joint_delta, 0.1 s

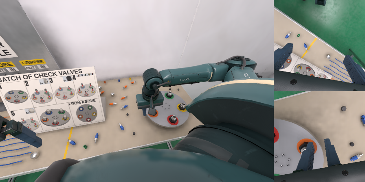R joints 60 71 -75 136 -106 88 -94, 306 -254 96, 0 0 -100, 38 93 0, 24. L joints 104 51 -83 132 -72 97 -97, 312 164 266, 0 0 -100, 0 100 0, 110. Torso joints 452. Base. Head -34 45. Camera 97 -46 533, 59 -40 -70, -56 -83 0

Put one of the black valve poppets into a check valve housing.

R497428492512479530576500 B500500500
